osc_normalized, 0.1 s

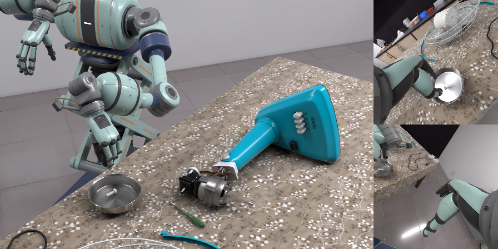R 451 51 282, 0 0 -100, 100 0 0, 96, tips 15 -12 123, 21 106 124, 4 106 125, -13 107 122. L 630 387 124, 0 1 -100, -42 -91 -1, 17, tips 15 -24 124, 15 -70 126, 7 -44 74, -10 -41 66. Camera 1455 1002 877, -77 -34 -53, -41 91 1

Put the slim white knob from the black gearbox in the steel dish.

[0.000, 0.000, 0.000, 0.000, 0.000, 0.000, -1.00, 0.000, 0.000, 0.000, 0.000, 0.000, 0.000, 0.000, 0.000, 0.000, 0.000, 0.000, 0.000, -0.009, -0.014, 0.035, 0.000, 0.000, 0.000, 0.63, 0.000, 0.000, 0.000, 0.000, 0.000, 0.000, 0.000, 0.000, 0.000, 0.000, 0.000, 0.000]
